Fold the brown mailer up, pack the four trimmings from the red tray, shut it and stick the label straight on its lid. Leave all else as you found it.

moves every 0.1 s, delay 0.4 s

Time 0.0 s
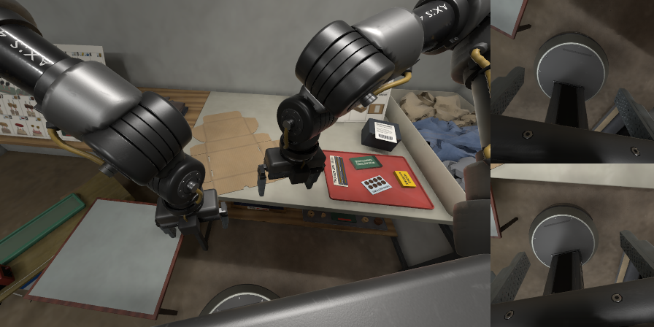C549 R525599315500600500599500517110e580511332 L473611294500600500598500518110e427502305 E490549

hold
R500499500 L500499500
R500495500e500495500 L500495500e500495500
R500490500e500490500 L500490500e500490500
R500484500e500484500 L500484500e500484501
R500480499e500481500 L500481499e500481501
R500476499e500477499 L500476499e499476499
R500472500e501474498 L500472499e498473497
R500472500e501474498 L500472500e498473497
R500476500e500476499 L500476500e499476499
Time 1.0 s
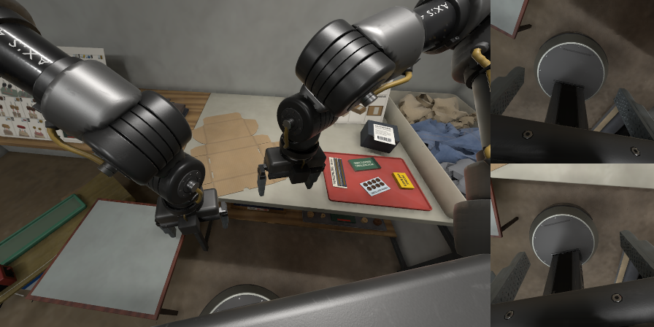C549 R525599315500600500599500517110e581511332 L473611294500600500598500518110e427502305 E490549

R500478500e500478500 L500478500e500478500
R500480500e499479501 L500480500e500480501
R500478500e500478500 L500478500e500478501
R500478500e500478500 L500477500e500478500
R500477500e500478500 L500477500e500477500
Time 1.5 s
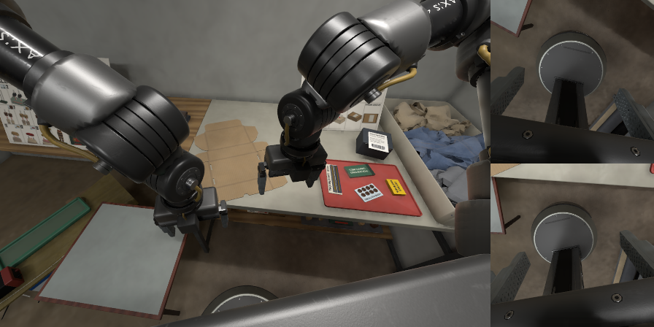C549 R525598315500600500599500517110e581510332 L473609294500600500598500518110e426500304 E490549

R500477500e500478500 L500478500e500477500
R500478500e500478500 L500479500e501478500
R500479500e499479500 L500479500e500479501
R500478500e499478500 L500478500e500479501
R500477500e500477500 L500477500e500477500
